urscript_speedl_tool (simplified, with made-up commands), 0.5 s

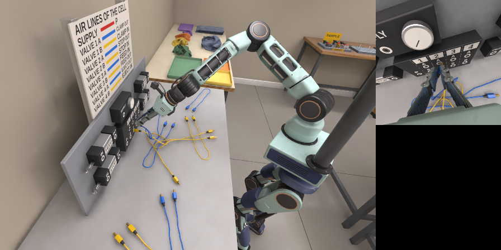R -162 564 713, -70 71 6, 10 1 100, 13. Base. Camera 692, 5 62 78, 100 -8 0

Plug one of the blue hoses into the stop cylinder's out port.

speedl(in_tool([-0.016, -0.001, -0.014, -0.01, 0.03, 0.00]), a=5)
rq_move(255)
set_base([0.001, 0.001, 0.000])
